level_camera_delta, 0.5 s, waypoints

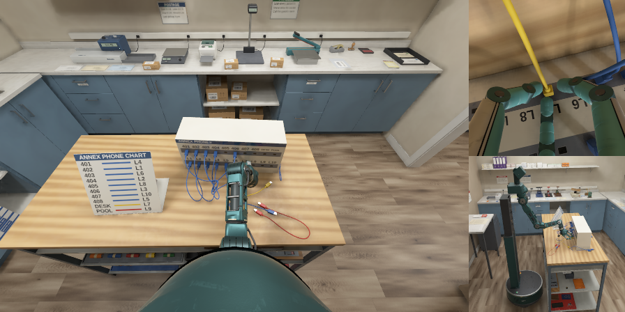R 50 733 522, -5 66 75, -71 -55 45, 21, tips 0 -16 152, 22 12 153, -14 8 152. Base. Head 0 50. Camera 807, 0 77 64, 100 0 0

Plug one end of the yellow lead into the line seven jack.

R499501498500500500501t500500500i500500500m500500500 B500500500
